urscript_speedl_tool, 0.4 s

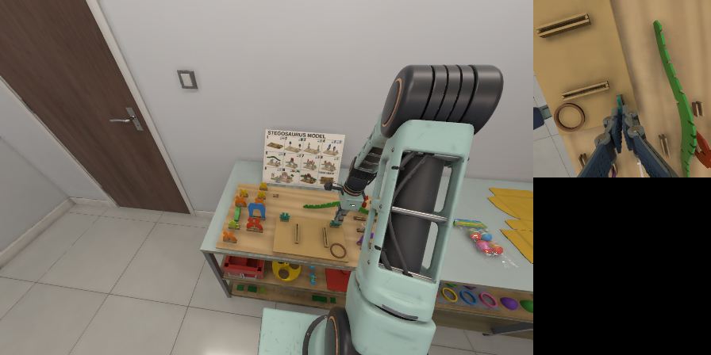R 305 643 433, 0 100 0, 14 0 99, 3. Base. Camera 735, 0 68 73, 100 0 0

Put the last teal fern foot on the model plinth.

speedl(in_tool([0.000, 0.000, 0.000, 0.00, 0.00, 0.00]), a=5)
rq_move(221)
set_base([0.000, 0.000, 0.000])
